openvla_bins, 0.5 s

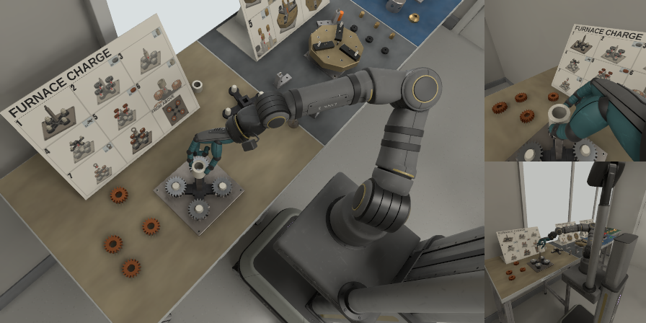R -100 11 795, -34 84 42, -91 -40 7, 15, tips 12 20 104, 12 58 105, 5 38 53. Base. Camera 912, 10 -40 -91

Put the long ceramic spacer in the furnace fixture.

123 146 170 128 128 128 1 128 128 128 128 128 128 128 128 128 128 128 128
